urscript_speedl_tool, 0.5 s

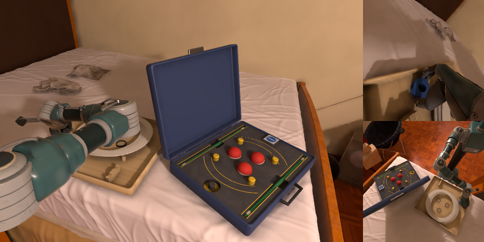R -487 625 802, 0 100 0, -35 0 94, 51, tips 15 13 124, 24 80 125, 6 79 126, -10 40 66, -21 39 59. Base. Camera 648, 2 53 85, 100 -4 0

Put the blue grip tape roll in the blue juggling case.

speedl(in_tool([0.000, 0.000, 0.000, 0.00, 0.00, 0.00]), a=5)
rq_move(165)
set_thumb([0.002, 0.016, -0.002])
set_index([-0.001, -0.007, 0.000])
set_middle([0.000, -0.007, -0.001])
set_ring([0.000, 0.000, -0.006])
set_little([-0.001, 0.000, -0.006])
set_base([0.000, 0.000, 0.000])
